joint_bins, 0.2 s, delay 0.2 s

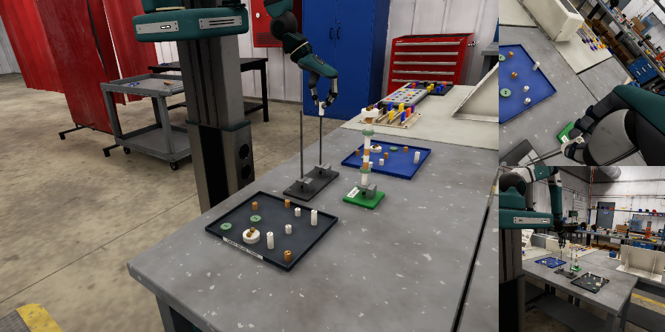R joints -101 53 115 -24 -1, -51 496 240, 2 -3 -100, -21 98 -3, 6, tips 15 34 124, 22 54 125, 4 55 125. Torso joints 936. Base. Camera 777 924 473, -68 -60 -42, -63 77 -8

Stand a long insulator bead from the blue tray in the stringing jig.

128 128 128 128 128 0 128 128 128 128 128 128 128 128 128 128 128 128 128
